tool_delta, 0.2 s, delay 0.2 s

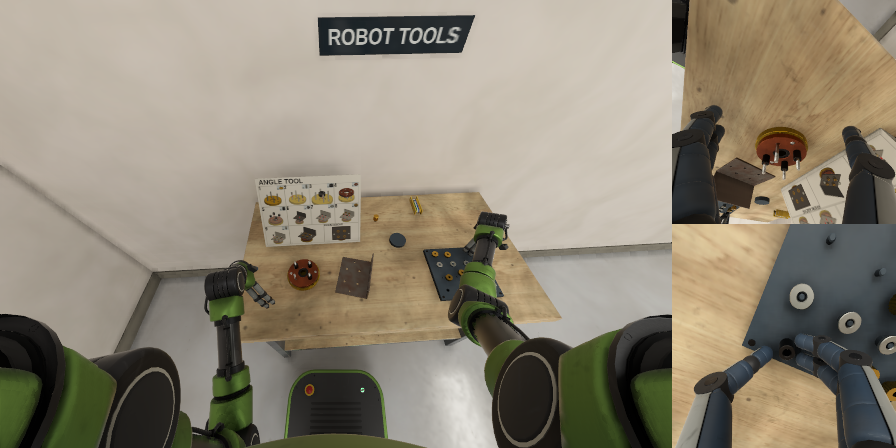R 575 808 503, 0 100 0, -81 0 -58, 24, tips 0 -21 145, 12 20 147, -12 20 146. L -262 749 318, 22 97 13, -50 0 86, 126, tips 0 75 145, 12 -74 147, -12 -74 147. Base. Head 0 52. Camera 846, 0 79 62, 100 0 0

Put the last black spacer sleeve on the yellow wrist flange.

R500500503500500500498t500502500i500497500m500498500 L500500500500500500500 B500500500 E500500
